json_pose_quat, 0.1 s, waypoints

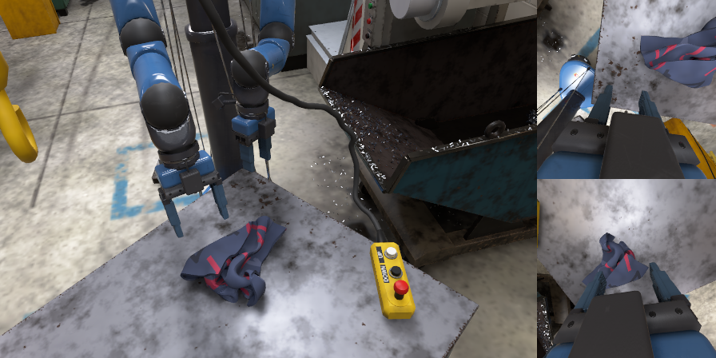R 747 -122 1059, 27 7 -96, 25 -97 0, 79. L 544 22 1010, 8 -3 -100, 62 -78 8, 49. Camera 1293 -76 1623, -73 12 -67, 22 97 -6
{"right": {"position": [0.747, -0.122, 1.059], "rotation": [0.018, -0.983, -0.122, -0.139], "gripper": 0.079}, "left": {"position": [0.544, 0.022, 1.010], "rotation": [0.029, 0.942, 0.332, 0.033], "gripper": 0.049}}

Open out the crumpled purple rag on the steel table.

{"right": {"position": [0.746, -0.122, 1.024], "rotation": [0.017, -0.982, -0.124, -0.139]}, "left": {"position": [0.544, 0.022, 0.975], "rotation": [0.030, 0.942, 0.332, 0.040], "gripper": 0.048}}
